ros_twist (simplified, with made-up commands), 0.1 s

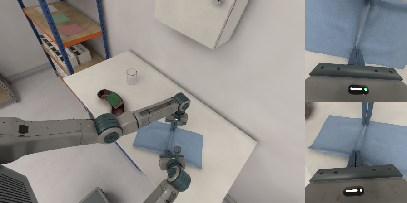R 620 -84 28, 48 56 -67, 76 -65 0, 2. L 743 -11 26, -14 -11 -98, -60 80 0, 3. Camera 312 -197 793, 49 41 -77, 71 -70 8

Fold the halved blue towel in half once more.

right_twist: {linear: {x: -0.006, y: -0.002, z: 0.023}, angular: {x: 0.00, y: 0.00, z: 0.00}}
right_gripper: {position: 0.000}
left_twist: {linear: {x: -0.011, y: 0.005, z: 0.027}, angular: {x: 0.00, y: 0.00, z: 0.00}}
left_gripper: {position: 0.000}
